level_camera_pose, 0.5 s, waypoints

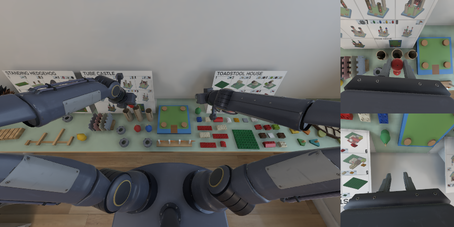R 169 466 451, -16 66 73, -98 -2 -20, 34. L -215 477 404, 4 91 42, 99 0 -10, 32. Base. Head 0 54. Camera 683, 0 81 58, 100 0 0
R542616363484566573402498480034 L446619351504591542599500490032 B500500500 E500500

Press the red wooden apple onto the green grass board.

L446619351504591542599500490000 B506572507
